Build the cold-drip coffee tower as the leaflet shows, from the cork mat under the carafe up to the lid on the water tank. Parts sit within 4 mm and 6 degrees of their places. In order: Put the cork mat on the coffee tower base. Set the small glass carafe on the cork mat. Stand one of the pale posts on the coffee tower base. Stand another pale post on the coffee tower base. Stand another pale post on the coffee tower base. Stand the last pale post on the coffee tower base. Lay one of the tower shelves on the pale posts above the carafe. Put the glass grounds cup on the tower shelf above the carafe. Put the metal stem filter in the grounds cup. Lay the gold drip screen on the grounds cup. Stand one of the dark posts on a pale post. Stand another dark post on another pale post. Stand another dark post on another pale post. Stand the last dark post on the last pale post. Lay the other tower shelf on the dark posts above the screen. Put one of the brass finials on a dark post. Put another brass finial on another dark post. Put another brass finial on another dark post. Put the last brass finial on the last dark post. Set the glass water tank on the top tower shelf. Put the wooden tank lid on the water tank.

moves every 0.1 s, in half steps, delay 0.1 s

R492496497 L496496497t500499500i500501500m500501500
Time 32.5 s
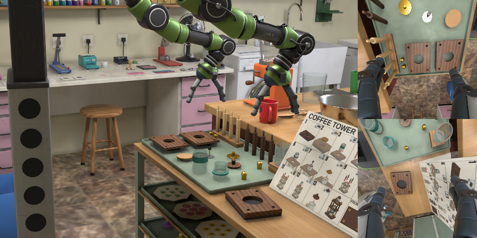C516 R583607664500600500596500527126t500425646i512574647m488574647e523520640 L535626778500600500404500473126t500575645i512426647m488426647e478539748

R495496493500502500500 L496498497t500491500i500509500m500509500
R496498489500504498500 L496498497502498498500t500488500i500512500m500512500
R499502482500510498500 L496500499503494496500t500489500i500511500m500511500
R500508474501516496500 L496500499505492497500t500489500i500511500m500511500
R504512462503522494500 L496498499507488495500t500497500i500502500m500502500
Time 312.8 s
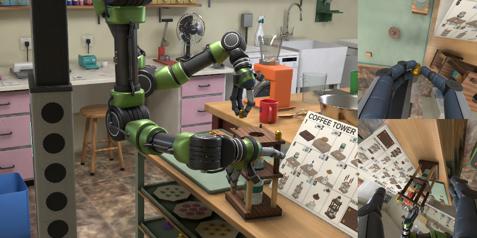C516 R553622569540562567416555499126t500425646i512574647m488574647e466600602 L557611678500600500546500411009t500514644i512490646m488487647e472593704

L475452393
L489470383
L498486376
L504494375498502500500
L503498379
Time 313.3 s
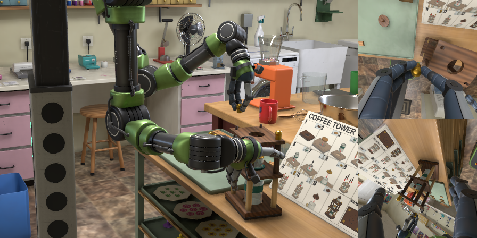C516 R553622569540562567416555499126t500425646i512574647m488574647e466600602 L553602654500600501544501410009t500514644i512490646m488487647e476590694

L503498379
L501496381
L504494385
L507494394
L508500416
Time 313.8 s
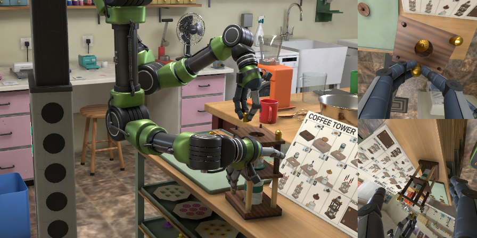C516 R553622569540562567416555499126t500425646i512574647m488574647e466600603 L554602627500600500543500410009t500514644i512490646m488487647e481584682

L504506438498502500500
L502514460t500489496m500514494
L500520474t500491497i500507497m500512495
L501522484t500493498i500505498m500511496
L502522490
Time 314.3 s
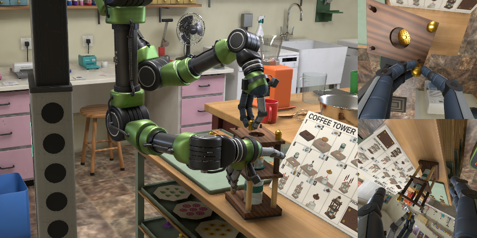C516 R553622569540562567416555499126t500425646i512574647m488574647e466600603 L556604613500600500543500410009t500514645i512490646m488487647e483580675

Lm500510496
hold
hold
hold
hold
Lt500491497m500511496
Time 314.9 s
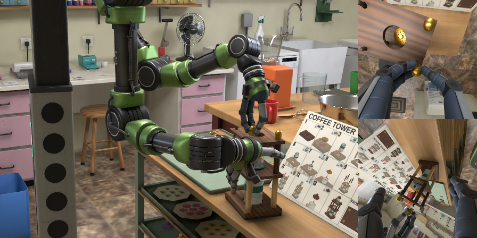C516 R553622569540562567416555499126t500425646i512574647m488574647e466600603 L557607612500600500543500410009t500515645i512490646m488487647e483580675

Li500506498
L496498501t500490497
hold
Lt500490496m500512495
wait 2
L500500502i500507497
L500502502
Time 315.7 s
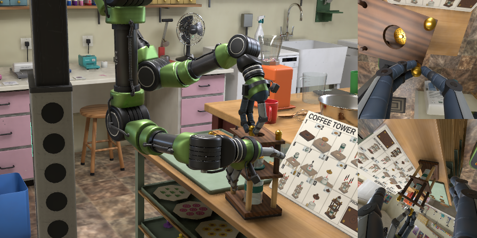C516 R553622569540562567416555499126t500425646i512574647m488574647e466600603 L556607612500600500543500410009t500514645i512490646m488487647e483580675

L500504502
L499504504
hold
hold
hold
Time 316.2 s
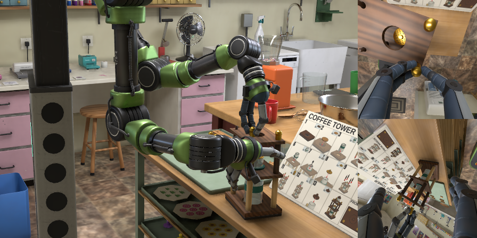C516 R553622569540562567416555499126t500425646i512574647m488574647e466600603 L557608612500600500543500410009t500514645i512490646m488487647e483580675

L498500502
L497502504
L497504504
L500504502
L500504502
L500506502
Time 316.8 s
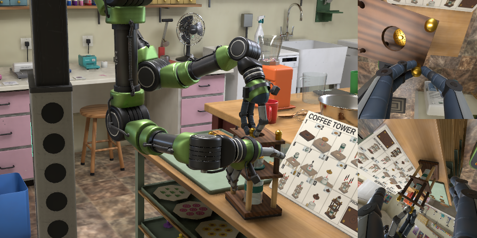C516 R553622569540562567416555499126t500425646i512574647m488574647e466600603 L557609612500600500543500410009t500514645i512490646m488487647e483581676

L498508502
L498510502
L498510502
L498508502
hold
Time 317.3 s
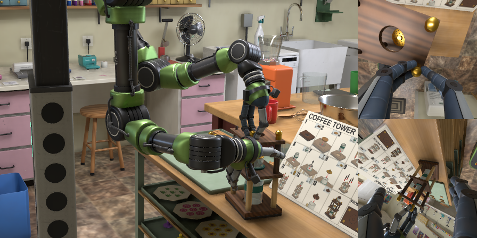C516 R553622569540562567416555499126t500425646i512574647m488574647e466600603 L557611612500600500543500410009t500514645i512490646m488487647e482581676

L496502501
hold
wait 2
Lt500492497i500505498m500510496
L498498502t500497499i500502499m500503499
L498496502t500501500i500499500m500499500
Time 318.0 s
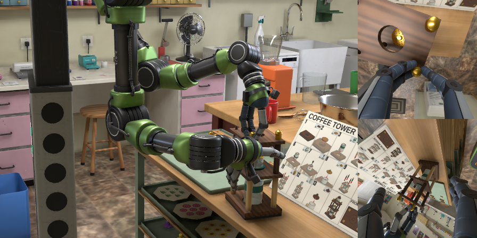C516 R553622569540562567416555499126t500425646i512574647m488574647e466600603 L557612612500600500543500410009t500515645i512490646m488487646e482581676

Lt500502500i500498500m500498500
Lt500503500i500497500m500497500
Lt500504500i500496500m500496500
Lt500508500i500489500m500491500
Lt500506500m500493500
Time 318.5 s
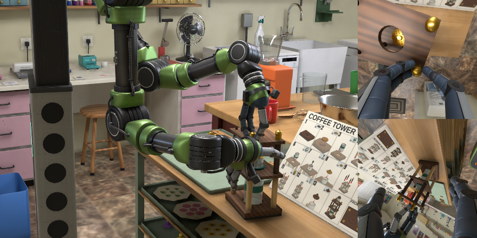C516 R553622569540562567416555499126t500425646i512574647m488574647e466600603 L557611612500600500543500410018t500519645i512486646m488483647e482581676

Li500493501
hold
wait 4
L496490501
L496482501
L496466499
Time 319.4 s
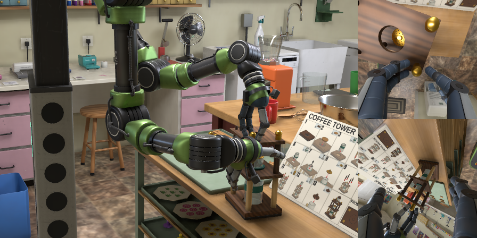C516 R553622569540562567416555499126t500425646i512574647m488574647e466600603 L557611612500600500543500410031t500524645i512477647m488477647e482581676

L495456503
L493452519
L489456543
L486472573
L484486599
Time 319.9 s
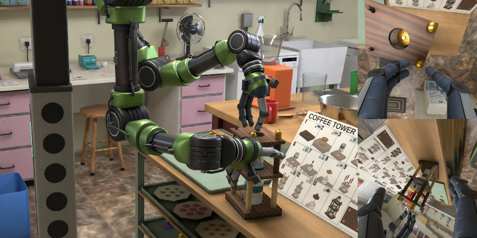C516 R553622569540562567416555499126t500425646i512574647m488574647e466600603 L556603615500600500543500410031t500524645i512477647m488477647e483581676

L479498616
L478498622
L478498622
L480498622
L482500621
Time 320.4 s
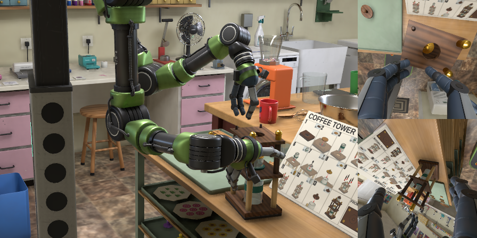C516 R553622570540562567416555499126t500425646i512574647m488574647e466600603 L553601638500600499543499410031t500524645i512477647m488477647e478588688

L488506622502498500500
L493518620502494500500
L493528618502488500500
L491536618502484500500
L491538618500484500500
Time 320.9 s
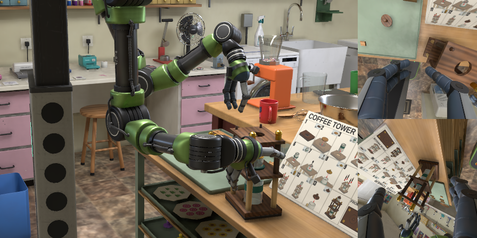C516 R553622569540562567416555499126t500425646i512574647m488574647e466600602 L550604665500600500546499411031t500524645i512477647m488477647e471593699

L491542618500484500500
L491546618500484500500
L492548614502484500500
L492546610502486500500
L494542611502486500500
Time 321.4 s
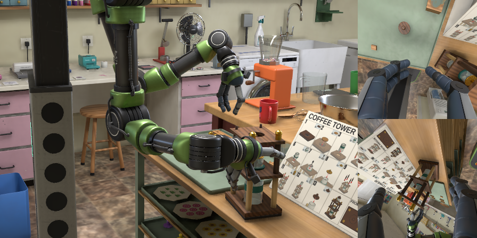C516 R553622569540562567416555499126t500425646i512574647m488574647e466600602 L549613690500600499556499417031t500524645i512477647m488477647e462596708

L494538611502484500500
L494538612500484500500
L496542615500484500500
L496548615502486500500
L496550613502484500500
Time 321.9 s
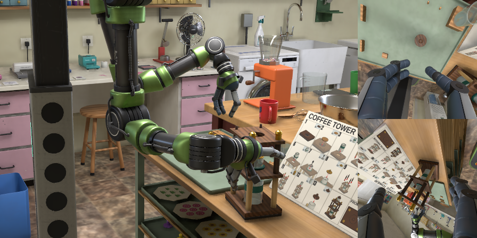C516 R553622570540562567416555499126t500425646i512574647m488574647e466600602 L548623714500600499565499424031t500524645i512477647m488477647e458597713

L494546612502484498500
L494538614502484498500
L493532616502484498500
L495530619502482500500
L493530618500484500500
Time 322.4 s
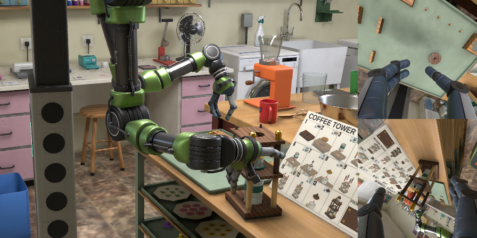C516 R553622570540562567416555499126t500425646i512574647m488574647e466600602 L548632739500600500574500433031t500524645i512477647m488477647e458597718

L493530620500484500500
L495526619502486498500
L497522617502484500500
L495520617502484500500
L491518618502484500500
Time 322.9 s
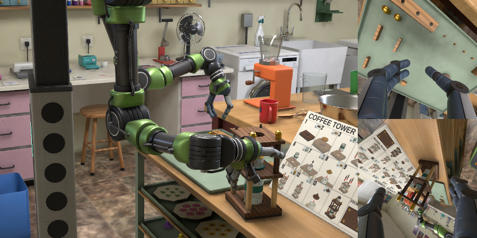C516 R553622570540562567416555499126t500425646i512574647m488574647e466600602 L547639765500600499581500442031t500524645i512477647m488477647e462594727

L483520619502484498500
L479518616502484498500
L482520613500484500500
L489520608500484500500
L494530588500486500500
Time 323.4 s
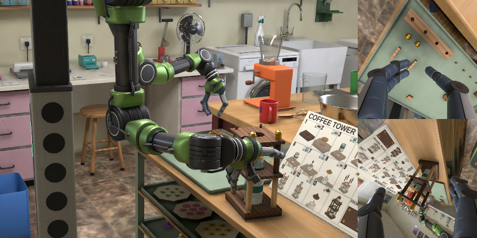C516 R553622570540562567416555499126t500425646i512574647m488574647e466600602 L544644791500600500588500453031t500524645i512477647m488477647e467589739

L495540566
L496552538
L496556522
L499558508
L499554504
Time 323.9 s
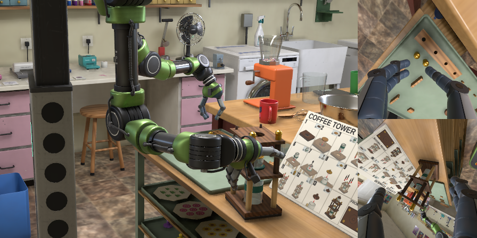C516 R553622570540562567416555499126t500425646i512574647m488574647e466600602 L543653805500600499591500458031t500524645i512477647m488477647e471583749

L500544500
L500532500
L500518498
L498508498
hold
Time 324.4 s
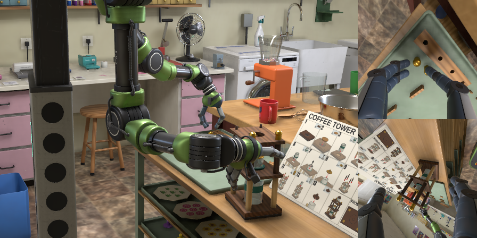C516 R553622570540562567416555499126t500425646i512574647m488574647e466600602 L544663806500600499591500458031t500524645i512477647m488477647e473581751

hold
hold
hold
L498498498
L501498496
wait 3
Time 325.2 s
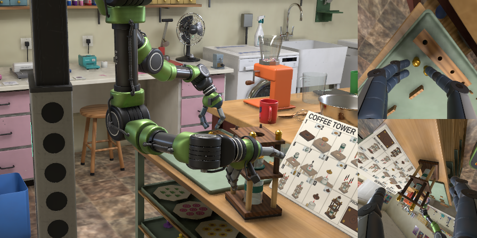C516 R553622570540562567416555499126t500425646i512574647m488574647e466600602 L544663805500600499591500458031t500524645i512477647m488477647e473581751

L498502500
L498508502
L498512502
L498516502
L498520502
L498522500
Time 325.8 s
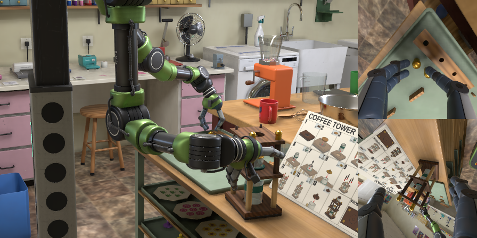C516 R553622570540562567416555499126t500425646i512574647m488574647e466600602 L544665806500600499591500458031t500524645i512477647m488477647e474580752

L496524499
L496524497
L498522498
L498518498502498500500
hold
